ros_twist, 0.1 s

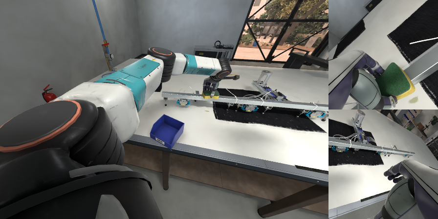R 623 9 347, 0 0 -100, 100 0 0, 93, tips 15 -10 122, 21 103 119, 4 105 123, -13 105 119, -28 101 98. L 689 451 138, 0 0 -100, -66 -75 0, 44, tips 16 -14 123, 21 -73 124, 4 -72 123, -13 -68 120, -28 -68 107. Camera 97 73 500, 41 67 -62, 85 -53 0

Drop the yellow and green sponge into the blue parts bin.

right_twist: {linear: {x: 0.000, y: 0.000, z: 0.000}, angular: {x: 0.00, y: 0.00, z: 0.00}}
right_gripper: {position: 0.093}
right_thumb: {thumb_x: 0.000, thumb_y: 0.000, thumb_z: 0.000}
right_index: {index_x: 0.000, index_y: 0.000, index_z: 0.000}
right_middle: {middle_x: 0.000, middle_y: 0.000, middle_z: 0.000}
right_ring: {ring_x: 0.000, ring_y: 0.000, ring_z: 0.000}
right_little: {little_x: 0.000, little_y: 0.000, little_z: 0.000}
left_twist: {linear: {x: -0.044, y: 0.038, z: -0.001}, angular: {x: 0.00, y: 0.00, z: 0.00}}
left_gripper: {position: 0.029}
left_thumb: {thumb_x: 0.000, thumb_y: 0.000, thumb_z: 0.000}
left_index: {index_x: 0.000, index_y: 0.000, index_z: 0.000}
left_middle: {middle_x: 0.000, middle_y: 0.000, middle_z: 0.000}
left_ring: {ring_x: 0.000, ring_y: 0.000, ring_z: 0.000}
left_little: {little_x: 0.000, little_y: 0.000, little_z: 0.000}
